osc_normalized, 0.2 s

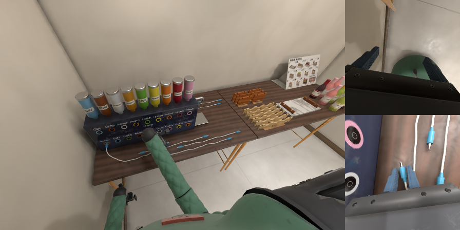R 621 -115 816, 17 -47 -87, -94 -33 0, 23. L 440 243 429, 0 0 -100, 0 -100 0, 110. Base. Camera 134 -20 1617, 66 -19 -72, -28 -96 0

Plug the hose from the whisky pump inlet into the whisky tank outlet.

[0.000, 0.000, 0.000, 0.000, 0.000, 0.000, 0.50, 0.000, 0.000, 0.000, 0.000, 0.000, 0.000, -1.00, 0.000, 0.000, 0.000]
